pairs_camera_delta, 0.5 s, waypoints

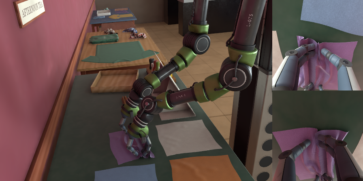R -19 201 1284, 9 90 43, 97 -17 15, 20, tips 0 -28 145, 12 9 147, -12 9 147. L 18 272 1126, 9 90 43, -97 17 -15, 15, tips 0 18 145, 12 -15 147, -12 -13 147. Base. Camera 743, -7 -90 -42

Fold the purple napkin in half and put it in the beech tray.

R: position x=+0 y=+1 z=+1 grip=-6 thumb thumb_x=+0 thumb_y=+2 thumb_z=-1 index index_x=+0 index_y=-5 index_z=-1 middle middle_x=+0 middle_y=-5 middle_z=-1 | L: position x=-1 y=+2 z=+1 grip=-12 thumb thumb_x=+0 thumb_y=-9 thumb_z=+0 index index_x=+0 index_y=+4 index_z=+0 middle middle_x=+0 middle_y=+2 middle_z=-1 | base forward=+0 left=+0 turn_left=+0.0
